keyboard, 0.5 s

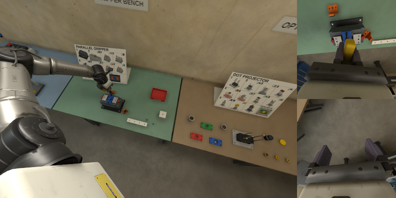R 469 533 -236, 0 100 0, 71 0 -71, 94. L -288 733 438, 0 100 0, 84 0 -54, 17. Base. Head 45 64. Camera 942, 0 90 44, 100 0 0

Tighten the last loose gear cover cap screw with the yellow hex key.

L> r8 w1 q24 x9
